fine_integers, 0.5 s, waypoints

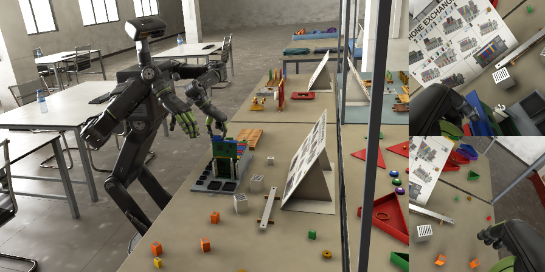R 380 -452 337, 0 0 -100, 94 -34 0, 96, tips 15 -12 123, 21 106 124, 4 106 125, -13 107 122, -28 104 102. L 416 -191 212, -7 0 -100, -100 1 7, 20, tips 14 -22 124, 15 -70 125, 6 -45 63, -10 -42 56, -22 -42 51. Base. Camera 855 -1504 756, -33 87 -36, 94 32 -10
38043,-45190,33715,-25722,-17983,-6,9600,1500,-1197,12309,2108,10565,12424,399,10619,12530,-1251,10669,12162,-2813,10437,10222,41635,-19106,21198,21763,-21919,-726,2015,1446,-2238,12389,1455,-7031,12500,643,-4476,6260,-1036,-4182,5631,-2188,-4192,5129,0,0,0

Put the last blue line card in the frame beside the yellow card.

38040,-45198,33708,-25725,-17983,-9,9600,1493,-1193,12310,2112,10562,12425,394,10616,12531,-1256,10666,12164,-2816,10434,10224,41669,-19107,19413,21793,-21762,-751,516,1554,-3410,12146,1632,-5753,12211,643,-4478,6252,-1009,-4169,5644,-2151,-4189,5124,-3,8,1
